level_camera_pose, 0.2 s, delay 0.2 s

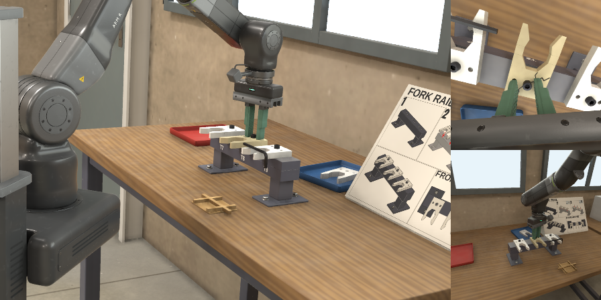R 96 403 1726, 0 100 0, -78 -1 63, 23. Base. Camera 529, 2 25 97, 100 -6 0
R524601681500600500422499563023 B500500500

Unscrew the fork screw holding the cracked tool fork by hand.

R523601681500600500419500559023
